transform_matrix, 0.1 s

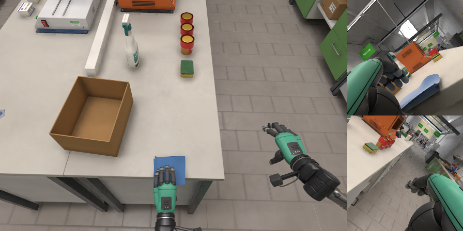R 468 -197 152, 41 6 -91, 90 13 41, 96, tips 15 -12 123, 21 106 124, 4 106 125, -12 107 122, -28 104 102. L 385 141 23, 79 3 -61, -61 -1 -79, 54, tips 15 -11 125, 21 -80 125, 4 -80 125, -12 -81 122, -27 -83 110. Camera 142 138 832, 54 -1 -84, 2 -100 2
right matrix: -0.142 0.903 0.406 0.468 0.990 0.127 0.064 -0.197 0.006 0.411 -0.911 0.152; gripper: 0.096; thumb: 0.015 -0.012 0.123; index: 0.021 0.106 0.124; middle: 0.004 0.106 0.125; ring: -0.012 0.107 0.122; little: -0.028 0.104 0.102
left matrix: 0.032 -0.609 0.792 0.385 -0.999 -0.014 0.030 0.141 -0.008 -0.793 -0.609 0.023; gripper: 0.054; thumb: 0.015 -0.011 0.125; index: 0.021 -0.080 0.125; middle: 0.004 -0.080 0.125; ring: -0.012 -0.081 0.122; little: -0.027 -0.083 0.110

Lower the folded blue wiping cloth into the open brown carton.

right index: 0.021 0.105 0.125; ring: -0.012 0.106 0.122; little: -0.029 0.105 0.102
left matrix: 0.033 -0.609 0.792 0.383 -0.999 -0.013 0.031 0.141 -0.009 -0.793 -0.609 0.021; gripper: 0.046; thumb: 0.015 -0.015 0.125; index: 0.021 -0.075 0.125; middle: 0.004 -0.075 0.125; ring: -0.012 -0.076 0.122; little: -0.027 -0.080 0.109
